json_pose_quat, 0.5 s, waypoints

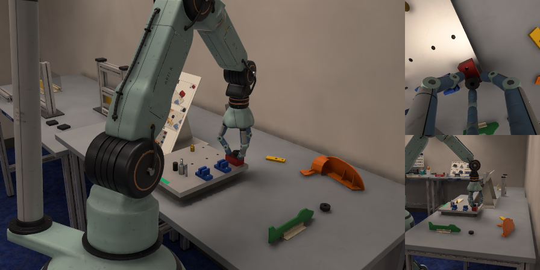R 455 -62 87, 0 -1 -100, 19 -98 1, 35, tips 0 -25 146, 22 12 147, -22 13 147. Base. Camera -623 -450 612, 84 39 -38, 43 -90 1
{"arm": {"position": [0.455, -0.062, 0.087], "rotation": [0.005, 0.995, 0.097, 0.000], "gripper": 0.035, "thumb": [0.000, -0.025, 0.146], "index": [0.022, 0.012, 0.147], "middle": [-0.022, 0.013, 0.147]}, "base": [0.000, 0.000, 0.000]}

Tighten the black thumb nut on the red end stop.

{"arm": {"rotation": [0.004, 0.810, 0.587, -0.003], "thumb": [0.000, -0.026, 0.146], "index": [0.022, 0.013, 0.147]}}
